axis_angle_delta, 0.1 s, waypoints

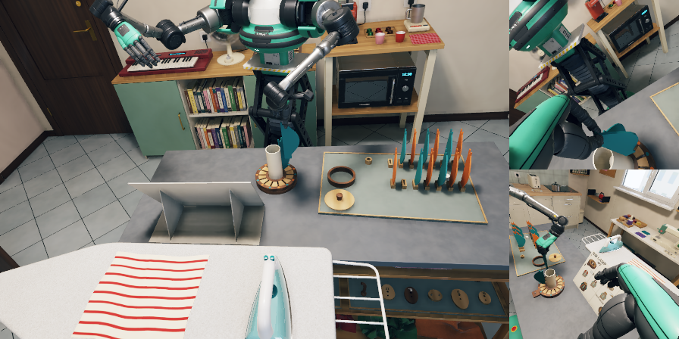R 533 -213 1339, -34 26 -90, 59 81 1, 96, tips 15 -12 123, 21 106 124, 4 106 125, -13 107 122, -28 104 102. L 428 235 1063, -6 -1 -100, 92 39 -7, 0, tips 15 -41 124, 16 -55 126, 6 -44 66, -10 -41 59, -21 -40 54. Base. Camera 1414 710 1764, -65 -42 -63, -45 88 -13

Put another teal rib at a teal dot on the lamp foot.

right position: 0.0 0.0 0.0; rotation: -0.30 -0.37 -0.88 0.7; thumb: 0.0 0.0 0.0; index: 0.0 0.0 0.0; middle: 0.0 0.0 0.0; ring: 0.0 0.0 0.0
left position: 0.0 0.0 -6.8; rotation: 0.23 -0.24 -0.94 2.1; thumb: 0.2 -0.6 -0.2; index: 0.1 0.6 -0.2; middle: 0.0 0.0 0.0; ring: 0.0 0.0 0.0; little: 0.1 0.0 0.2
base: 0.0 0.0 0.0
